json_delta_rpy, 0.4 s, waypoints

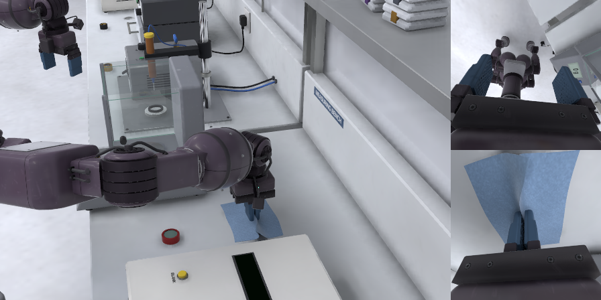R 556 -666 23, 0 0 -100, -75 66 0, 2. L 610 -18 248, 0 0 -100, 0 -100 0, 94. Camera -425 -1256 847, 72 49 -49, 55 -84 -3

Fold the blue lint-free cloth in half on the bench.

{"right": {"position": {"x": 0.0, "y": 0.0, "z": 50.0}, "rotation": {"roll": -0.4, "pitch": 0.0, "yaw": 0.2}, "grip": 0.00}, "left": {"position": {"x": -0.4, "y": 0.3, "z": -0.1}}}
